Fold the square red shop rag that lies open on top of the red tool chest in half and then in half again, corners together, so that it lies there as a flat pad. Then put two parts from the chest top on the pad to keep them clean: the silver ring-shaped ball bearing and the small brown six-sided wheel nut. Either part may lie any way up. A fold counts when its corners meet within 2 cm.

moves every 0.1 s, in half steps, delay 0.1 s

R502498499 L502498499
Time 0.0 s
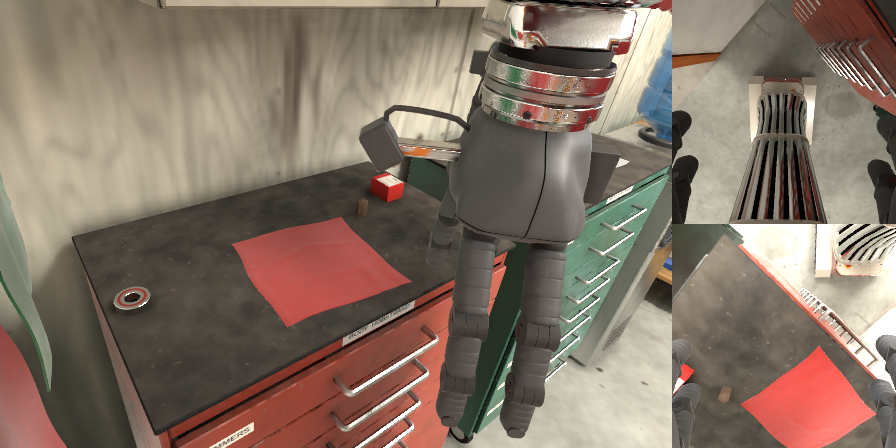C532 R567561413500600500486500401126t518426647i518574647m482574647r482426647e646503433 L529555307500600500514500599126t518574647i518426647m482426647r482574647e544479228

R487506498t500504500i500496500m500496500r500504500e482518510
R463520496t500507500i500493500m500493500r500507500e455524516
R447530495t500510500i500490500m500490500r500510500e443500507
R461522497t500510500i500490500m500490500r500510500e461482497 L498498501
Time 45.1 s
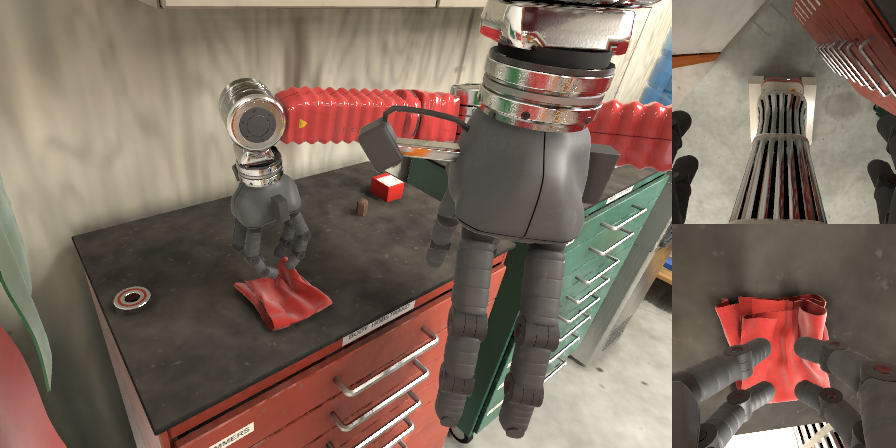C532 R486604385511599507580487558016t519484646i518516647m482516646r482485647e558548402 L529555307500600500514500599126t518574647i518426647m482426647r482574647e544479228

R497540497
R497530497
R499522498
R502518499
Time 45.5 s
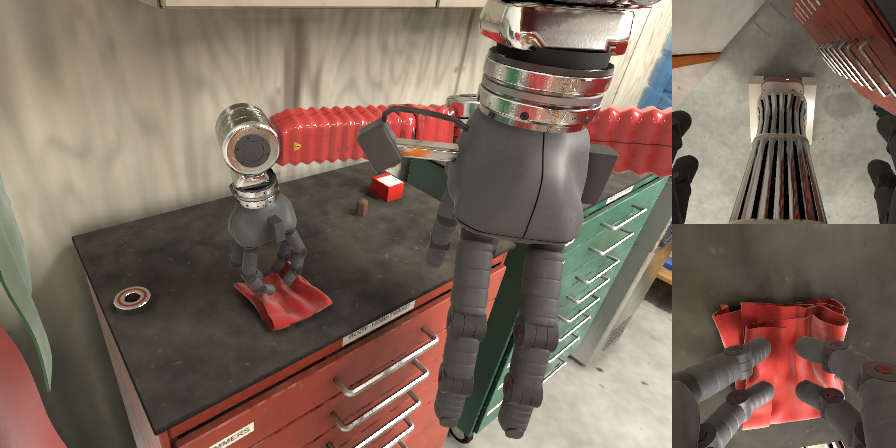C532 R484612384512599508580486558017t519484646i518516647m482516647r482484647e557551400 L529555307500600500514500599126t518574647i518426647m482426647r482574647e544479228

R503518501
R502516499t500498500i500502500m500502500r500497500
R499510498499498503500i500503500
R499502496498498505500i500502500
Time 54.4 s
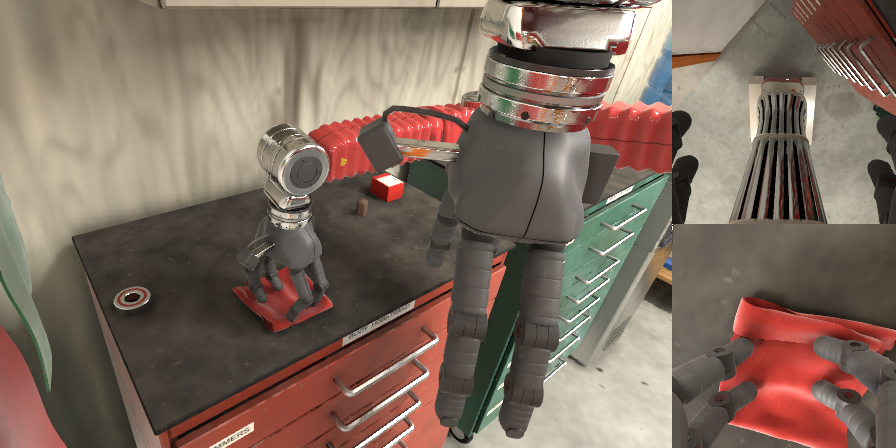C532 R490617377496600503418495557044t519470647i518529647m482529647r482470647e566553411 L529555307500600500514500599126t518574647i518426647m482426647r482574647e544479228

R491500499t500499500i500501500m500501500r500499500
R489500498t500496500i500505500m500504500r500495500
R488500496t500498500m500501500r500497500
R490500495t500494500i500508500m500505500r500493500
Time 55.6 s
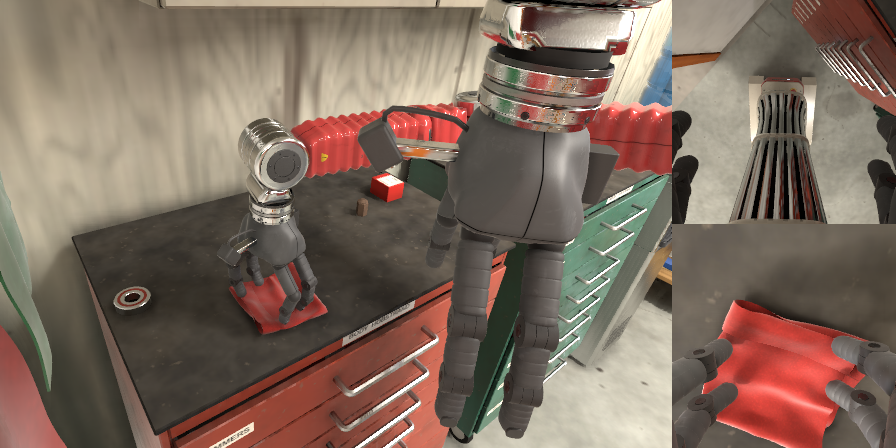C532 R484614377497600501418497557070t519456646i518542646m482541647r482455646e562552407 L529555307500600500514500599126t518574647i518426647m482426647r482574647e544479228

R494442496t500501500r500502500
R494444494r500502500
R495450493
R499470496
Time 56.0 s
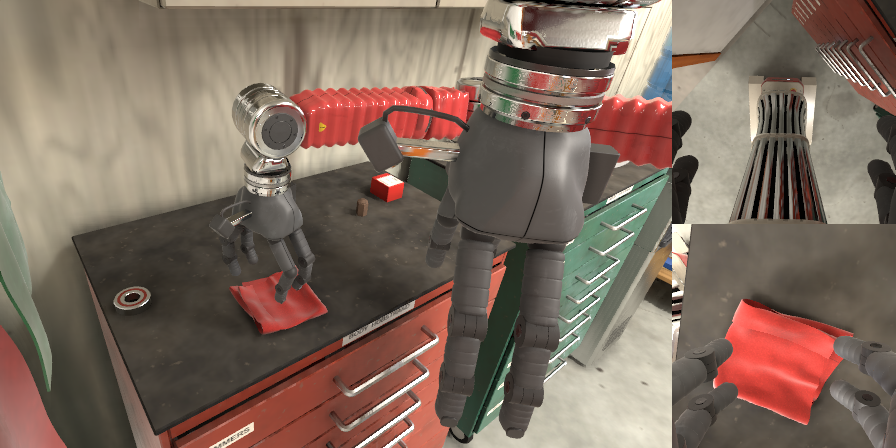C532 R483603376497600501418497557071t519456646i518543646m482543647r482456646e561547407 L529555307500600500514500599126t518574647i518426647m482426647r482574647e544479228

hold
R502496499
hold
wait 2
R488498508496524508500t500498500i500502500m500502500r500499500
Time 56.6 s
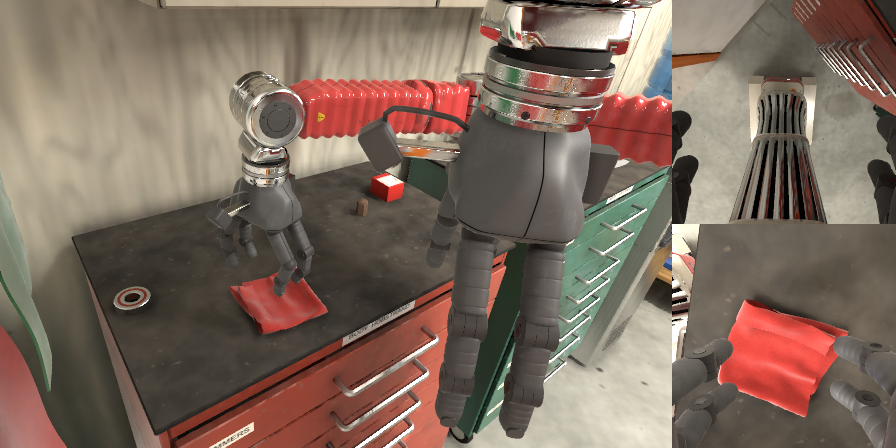C532 R483601376497600501418497557071t519456646i518543646m482543647r482456646e560545406 L529555307500600500514500599126t518574647i518426647m482426647r482574647e544479228

R476498517493548515500
R471498521491558518500
R471500521491560518500
R471500521490560519500
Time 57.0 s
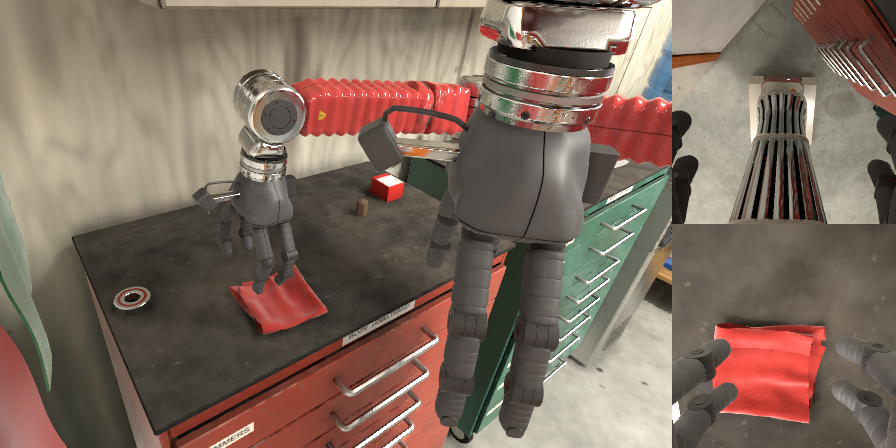C532 R477601379487599499442493581074t519455646i518545646m482545647r482456646e562546407 L529555307500600500514500599126t518574647i518426647m482426647r482574647e544479228

R471498521490560519500
R471498519490560519500
R471498519491560518500
R472498518491558518500
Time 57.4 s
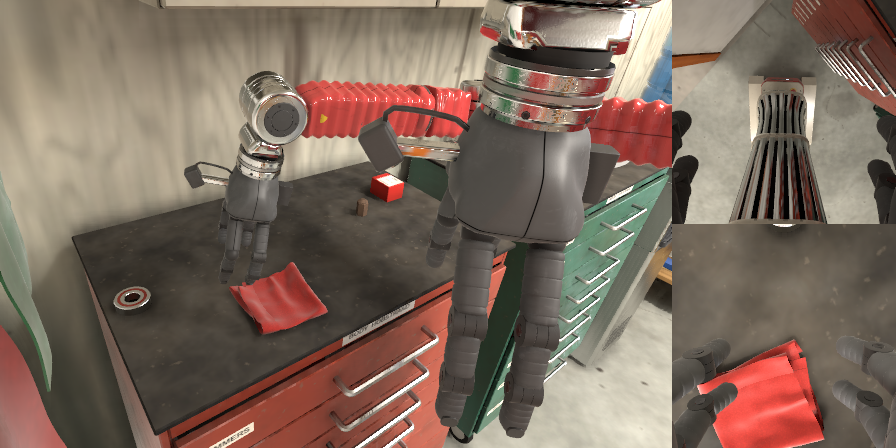C532 R470601383475597500483495598074t519455646i518545646m482545647r482456646e563548409 L529555307500600500514500599126t518574647i518426647m482426647r482574647e544479228

R474498516491554518500
R484498510494534513500
R495498504498512505500
hold
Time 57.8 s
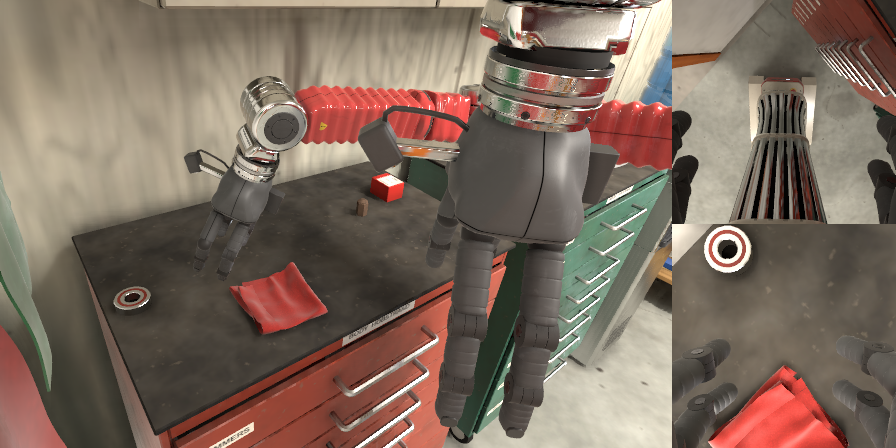C532 R465601386466594504514500599075t519455646i518545646m482545647r482456646e564550409 L529555307500600500514500599126t518574647i518426647m482426647r482574647e544479228

hold
R519500489508484493500t500502500i500498500m500498500r500502500
R533502480514468486500t500506500i500494500m500495500r500506500
R540502475517460483500t500509500i500491500m500491500r500509500
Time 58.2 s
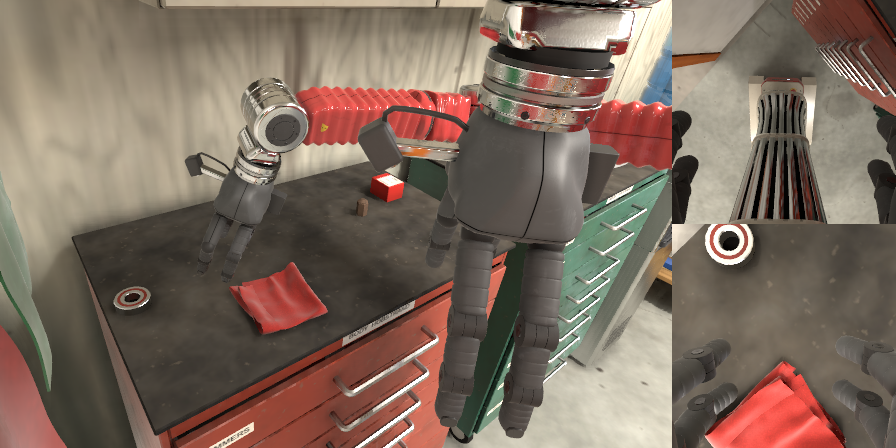C532 R468602385469595506507496600073t519456646i518544646m482544647r482456646e564550409 L529555307500600500514500599126t518574647i518426647m482426647r482574647e544479228

R539500478515460482500t500511500i500489500m500489500r500511500
R541502477515460482500t500511500i500488500m500488500r500511500
R540504475515460482500t500503500i500494500m500495500r500506500
R539504478517460481500t500513497i500481496m500481496r500519496
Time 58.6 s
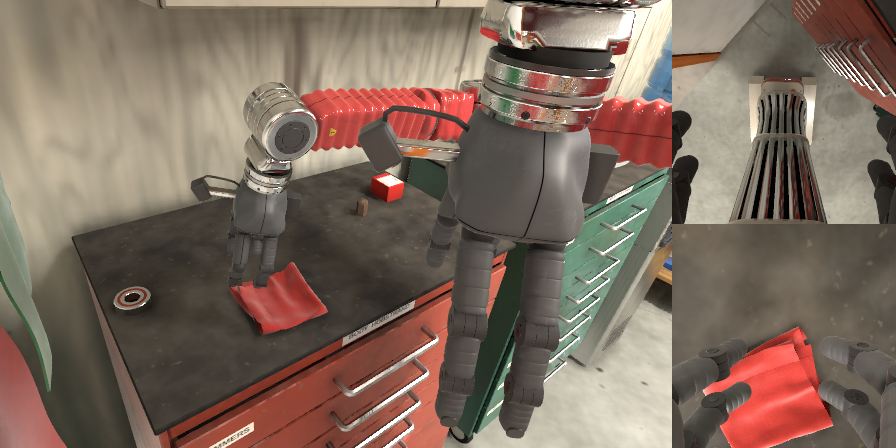C532 R476603380478597509476486596048t519468646i518532646m482533647r482468646e563548409 L529555307500600500514500599126t518574647i518426647m482426647r482574647e544479228

R538502476517460483500t500501500i500499500m500499500r500501500
R540502475516460484500t500503500i500495500m500495500r500504500
R540504475515460482500t500497502i500506502m500505502r500494502
R540504475515460482500i500503501
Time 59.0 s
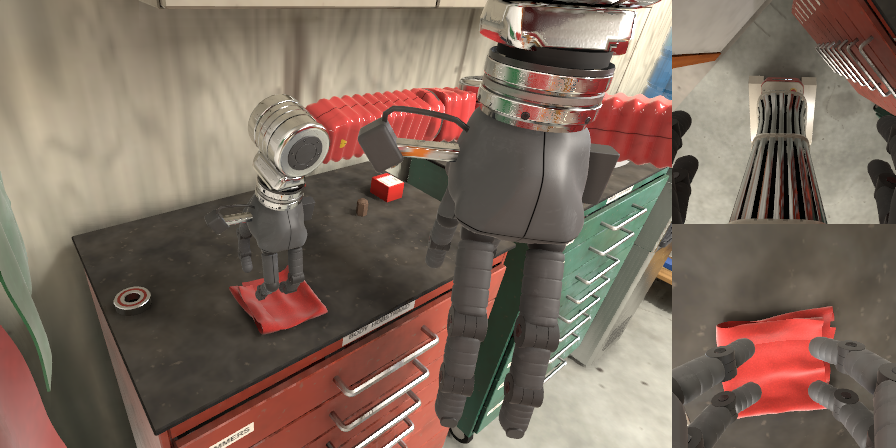C532 R484604375487598516447480583038t519472646i518526646m482526646r482474646e563547409 L529555307500600500514500599126t518574647i518426647m482426647r482574647e544479228

R536504477516464484500
R524516485511476490500
R509526495t500499500i500502500m500502500r500498500
R501530502499500498500t500498500i500502500m500503500r500498500
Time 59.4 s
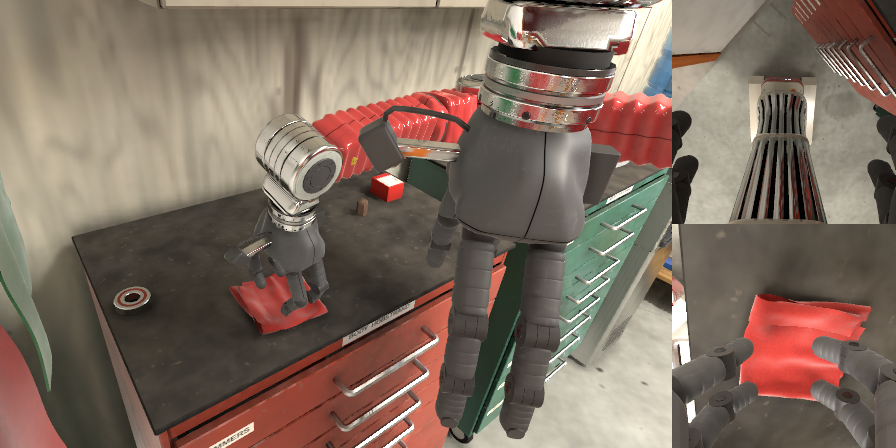C532 R490607372492597523429478567041t519471647i518528647m482528647r482472647e561546407 L529555307500600500514500599126t518574647i518426647m482426647r482574647e544479228

R498524505497502497500i500502500m500502500
R498518505
R497512503
R495506504
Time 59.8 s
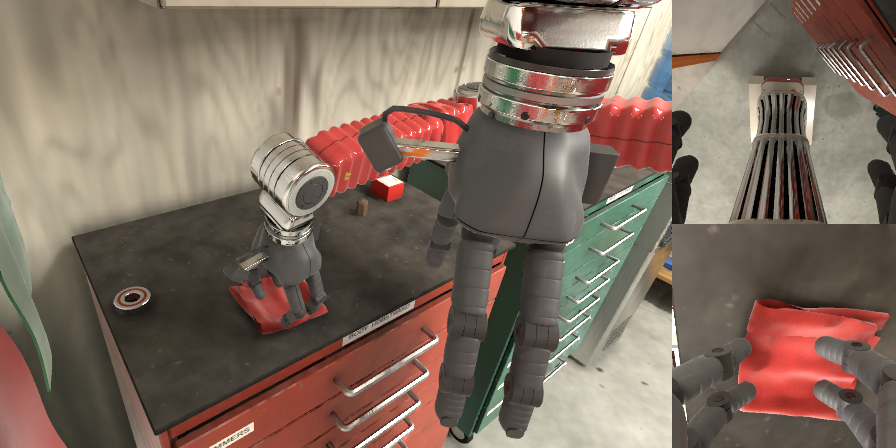C532 R489613373494598521429481568045t519469647i518530647m482530647r482470647e561549406 L529555307500600500514500599126t518574647i518426647m482426647r482574647e544479228

R494504506
R494504508
R494504508
R494506506498500501500
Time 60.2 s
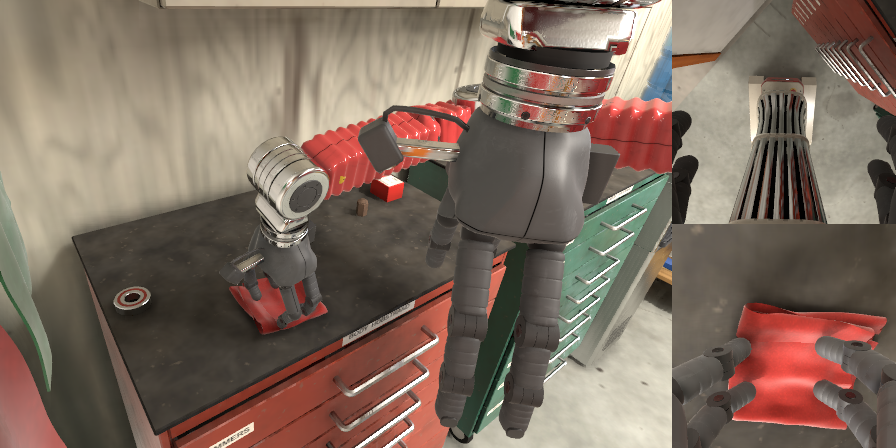C532 R488614374494598521429481568045t519469647i518530647m482530647r482470647e561550406 L529555307500600500514500599126t518574647i518426647m482426647r482574647e544479228

R494508506495500498500t500499500i500501500m500501500r500498500
R494508506486500486500t500498500i500502500m500502500
R493506509479500476500t500499500i500501500m500501500
R494506508483500481500t500496500i500504500m500504500r500497500
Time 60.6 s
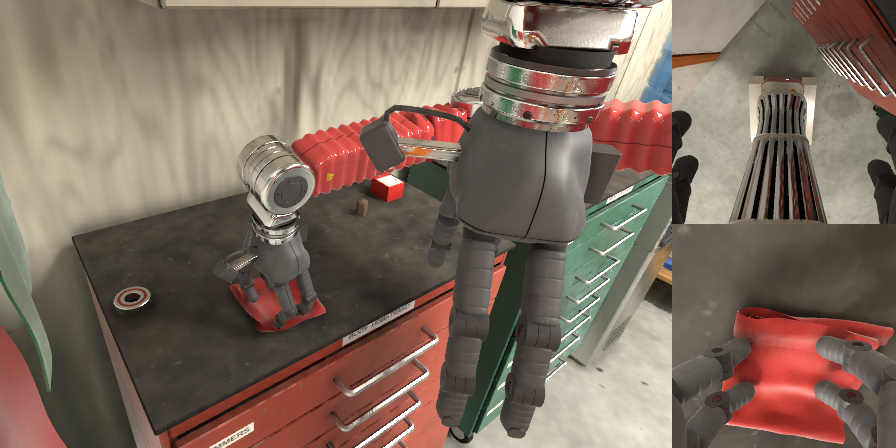C532 R486616375500599514428490569047t519469647i518531647m482531647r482469647e560551404 L529555307500600500514500599126t518574647i518426647m482426647r482574647e544479228

R496502506t500498500i500501500m500501500r500499500
Rt500494500i500506500m500505500r500496500
R499500503500500500500t500497500i500505501m500501500r500499500
R497500503t500495500i500509501m500505500r500495500
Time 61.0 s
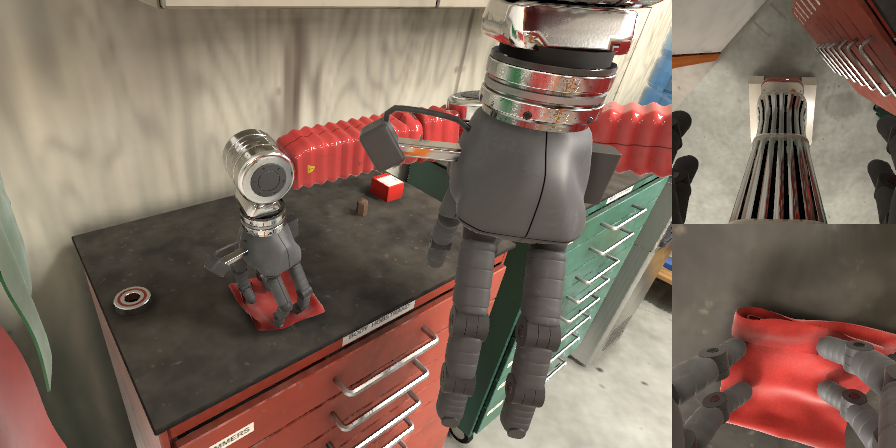C532 R486617376506599509428498569052t519465647i518532646m482534647r482466647e558551401 L529555307500600500514500599126t518574647i518426647m482426647r482574647e544479228

R497498503t500499500m500502500r500498500
R499498504t500497500i500511501m500505500r500495500
R499498504t500499500i500508500m500502500r500498500
R499494503t500496500i500510500m500505500r500495500
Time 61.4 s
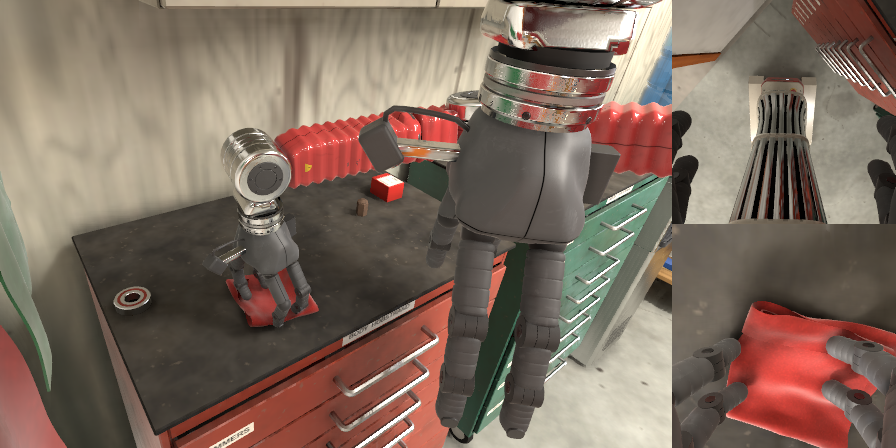C532 R485617377506599509428498569062t519462647i518540647m482537647r482463647e558551401 L529555307500600500514500599126t518574647i518426647m482426647r482574647e544479228

R499486503t500499500i500505500m500502500r500498500
R499470503501500502500t500496500i500507500m500505500r500495500
R499456503t500498500i500499500m500502500r500497500
R497446503t500496500i500499500m500505500r500495500
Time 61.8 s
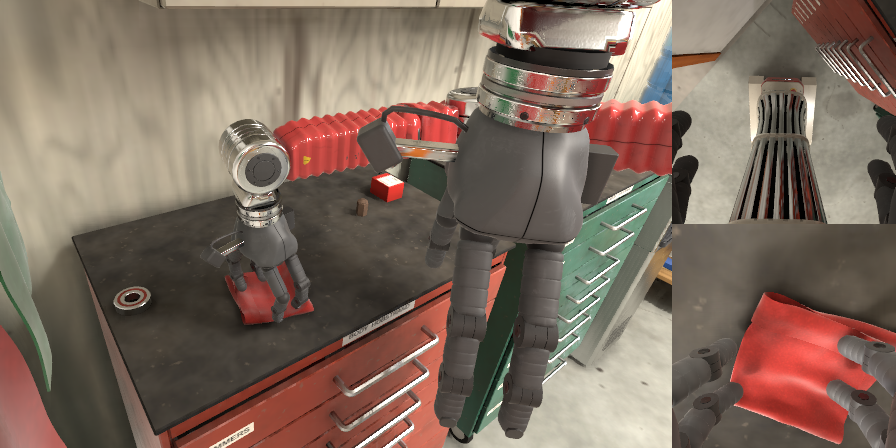C532 R484613378505599509428498569073t519459647i518547647m482541647r482459647e558550401 L529555307500600500514500599126t518574647i518426647m482426647r482574647e544479228

R493446505499506503500t500497500
R486460507495524510500
R479476512494540519500
R474488516491548522500
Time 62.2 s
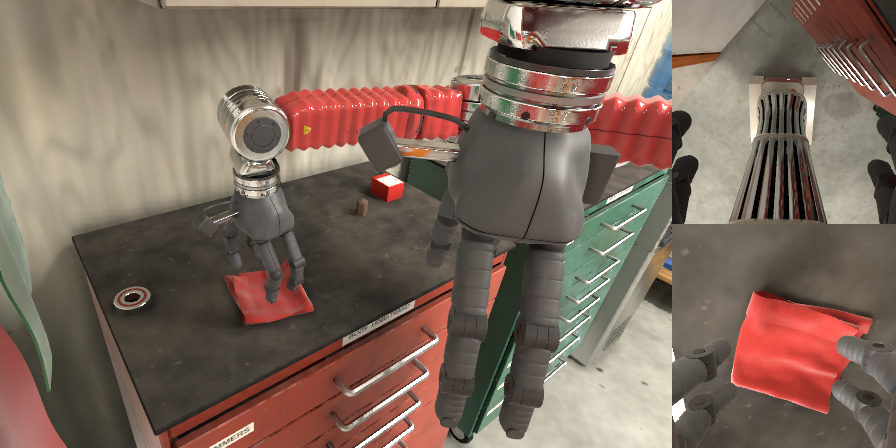C532 R481604379501600506437496577075t519455647i518546647m482545647r482455647e558546402 L529555307500600500514500599126t518574647i518426647m482426647r482574647e544479228

R472490516491550522500
R469490515490550525500
R469492515492548524500
R470492517492550524500
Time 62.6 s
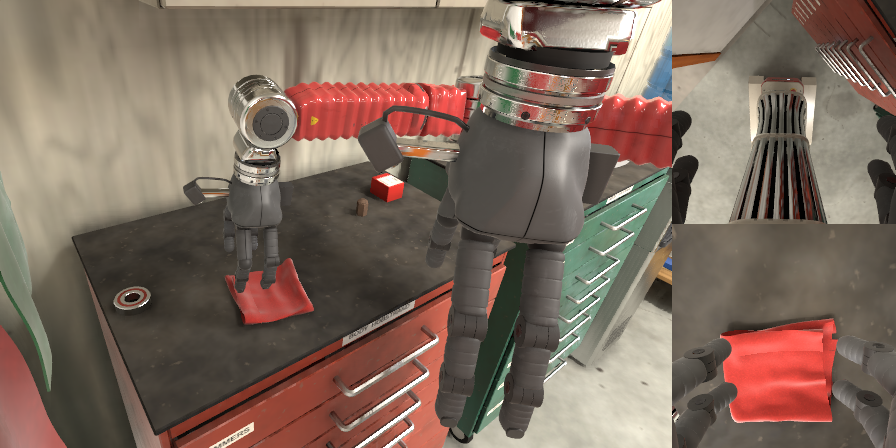C532 R474603382486599502469494595075t519455647i518546647m482545647r482455647e561546406 L529555307500600500514500599126t518574647i518426647m482426647r482574647e544479228

R471492514492548524500
R471492514492548524500
R471492514491546522500
R482494509495528515500
